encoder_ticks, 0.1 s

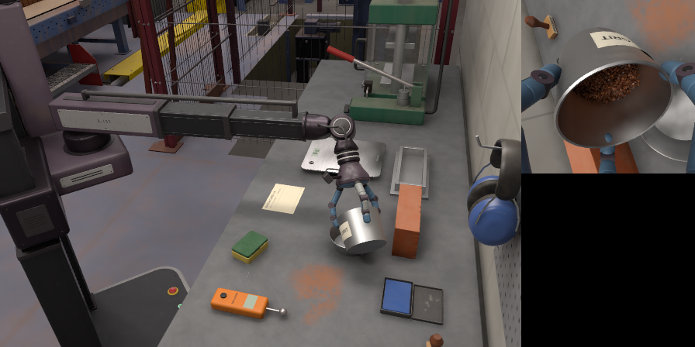R joints 42 190 190 -40 -74 -108, 606 -708 136, -21 -64 -74, 23 70 -67, 103, tips 0 -57 148, 54 30 147, -51 29 147. Torso joints 718. Camera -17 -1459 926, 35 76 -55, 89 -46 -7
2528,190,190,1596,1207,815,103,0,-57,148,54,30,147,-51,29,147,718

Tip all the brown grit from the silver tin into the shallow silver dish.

2527,189,189,1593,1208,817,88,0,-36,146,10,12,138,-8,13,138,708
